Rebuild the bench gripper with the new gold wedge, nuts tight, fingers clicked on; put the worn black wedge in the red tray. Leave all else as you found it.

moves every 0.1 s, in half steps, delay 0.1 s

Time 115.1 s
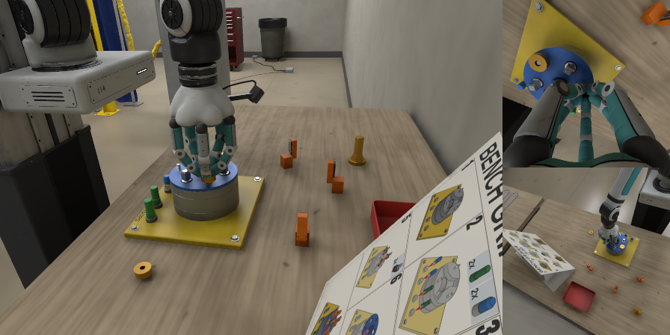C527 R477570381500600499466499406012t500486646i512496646m506511646r491512647l485495647e425429421

R499508504502392501500i502499502l502500499
R497508503500394500500i503499502r501499500
R497508503502394501500i504499502m505500502l503501499
R499508504501394503500
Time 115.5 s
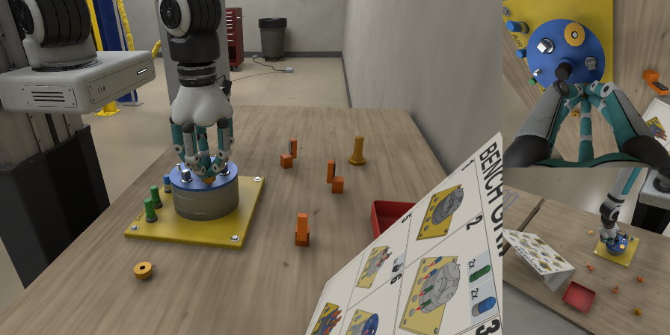C527 R477570381501600500545499411011t500486646i511496646m506511646r491512647l485495647e425429421

R499508502499394502500m506500501l504501498
R497508501500394500500i505499502l504502498
R497508501502394501500m507501502
R499508502501394503500i505499502l504503498
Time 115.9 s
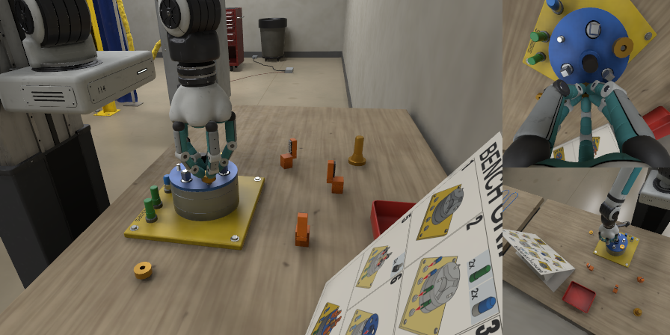C527 R477570381501600500595499470011t500486646i512496646m508510646r492511647l486494647e425429421

R499508502499394502500
R497508503500394500500i505499502m505502502l504503497
R497508503500394500500
R497504503500424500500m504503502l504503497
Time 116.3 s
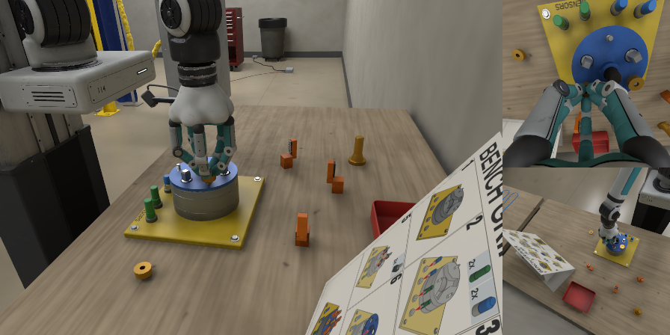C527 R477570381500600500593500538011t500486646i513495646m509510646r492511647l487494647e425429421

R497496503500468500500l504504498
R497494503m503503502
Ri499500500m499501500l502502499
Ri497501499m497499499
